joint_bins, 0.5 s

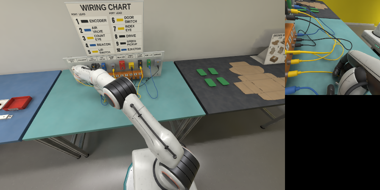R joints -40 52 59 -63 115 138, 641 301 855, 38 -10 -92, -55 -82 -14, 15, tips 25 41 154, 24 93 157, 9 61 106, -14 57 94, -30 56 85. Torso joints 439. Base. Head -8 49. Camera 20 148 1503, 65 -9 -75, -14 -99 0

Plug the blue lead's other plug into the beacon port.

126 126 132 130 127 131 28 128 128 129 128 127 127 128 128 128 128 128 128 128 128 128 128 128 128 128 128 128
